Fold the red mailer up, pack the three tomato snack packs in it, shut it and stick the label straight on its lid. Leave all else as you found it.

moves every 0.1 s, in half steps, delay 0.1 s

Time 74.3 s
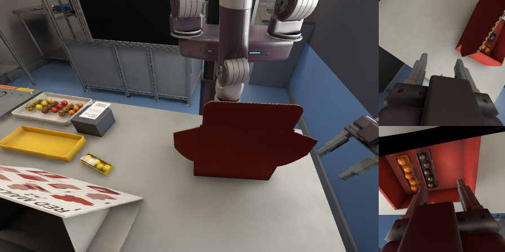C543 R523604348501600499400501504066e518482373 L589591311441580487477499597061e609499369

R375494513500464500500
R376500507502464502500
R377508499500464502500
R376512494500464502500
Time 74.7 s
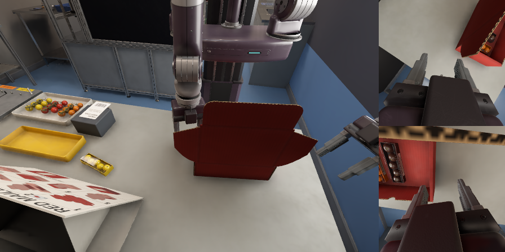C543 R496603350501600500402501478066e499479372 L589591311442580487477499597061e610499369

R374514492500464502500
R374512490500464502500
R376512492500464502500
R376514492498464502500
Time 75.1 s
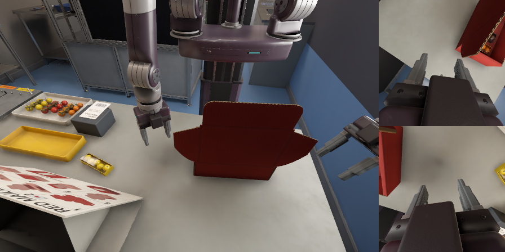C543 R469607348501600500412501453066e479484372 L589591311442580487477499597061e610499369

R376514490498464502500
R376512490500462502500
R376512490499462504500
R376512488497464504500
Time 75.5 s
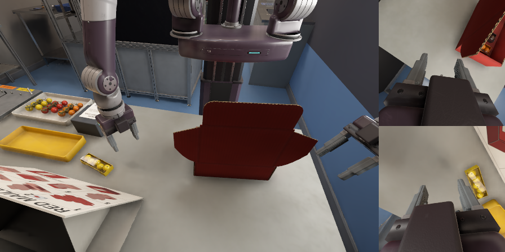C543 R443610346501600501428501430066e462491375 L589591311442580487477499597061e609499369

R376512488498464502500
R380512489498464502500
R402510492500472502500
R430506494500480502500
